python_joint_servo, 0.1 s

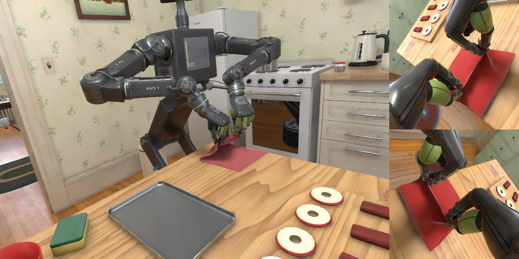R joints 29 70 -47 123 58 -55 20, 391 -248 77, -10 1 -99, 86 50 -8, 0, tips 15 38 125, 25 48 125, 6 49 127, -10 43 56, -22 42 51. L joints 82 2 -107 97 49 -61 78, 398 -138 75, -11 1 -99, -83 54 10, 0, tips 17 -38 124, 25 -49 125, 5 -45 124, -10 -43 56, -22 -42 51. Torso joints 401. Camera 895 -858 383, -68 67 -31, 72 68 -10
right.servo_j([0.499, 1.215, -0.818, 2.145, 1.019, -0.955, 0.356])
right.gripper.move(0.000)
right.move_thumb(0.015, 0.038, 0.125)
right.move_index(0.025, 0.048, 0.125)
right.move_middle(0.006, 0.049, 0.127)
right.move_ring(-0.010, 0.043, 0.056)
right.move_little(-0.022, 0.042, 0.051)
left.servo_j([1.440, 0.042, -1.864, 1.696, 0.849, -1.060, 1.357])
left.gripper.move(0.000)
left.move_thumb(0.017, -0.038, 0.124)
left.move_index(0.025, -0.049, 0.125)
left.move_middle(0.005, -0.045, 0.124)
left.move_ring(-0.010, -0.043, 0.056)
left.move_little(-0.022, -0.042, 0.051)
torso.move(0.401)

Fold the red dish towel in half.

right.servo_j([0.620, 1.069, -0.847, 1.934, 1.168, -1.107, 0.221])
right.move_thumb(0.017, 0.056, 0.119)
right.move_index(0.022, 0.041, 0.123)
right.move_middle(0.005, 0.039, 0.122)
right.move_little(-0.021, 0.041, 0.051)
left.servo_j([1.413, 0.035, -1.830, 1.486, 1.094, -0.960, 1.104])
left.move_thumb(0.016, -0.052, 0.120)
left.move_index(0.022, -0.041, 0.123)
left.move_middle(0.005, -0.040, 0.121)
left.move_ring(-0.010, -0.044, 0.056)
left.move_little(-0.021, -0.041, 0.051)
